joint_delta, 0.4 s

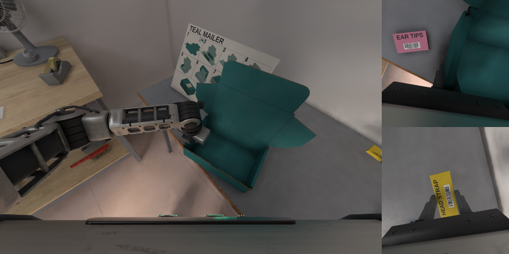R joints -30 100 -24 59 -32 50 95, 279 -674 72, 18 11 -98, 50 -86 0, 43. L joints 54 16 -86 98 46 -80 48, 388 -19 23, 18 -11 -98, -56 -83 -1, 9. Torso joints 460. Base. Head 0 56. Camera 111 0 521, 56 0 -83, 0 -100 0

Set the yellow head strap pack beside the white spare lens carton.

R444493589497456511524495 L498478493497496496495498 B507500531
